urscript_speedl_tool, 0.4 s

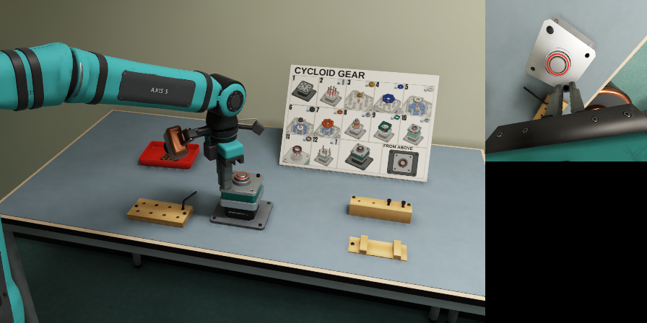R -48 638 1030, 0 100 0, 49 0 -87, 14. Camera 749, 0 49 87, 100 1 0

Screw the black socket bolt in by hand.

speedl(in_tool([0.001, 0.000, 0.001, 0.01, 0.00, -0.02]), a=5)
rq_move(255)
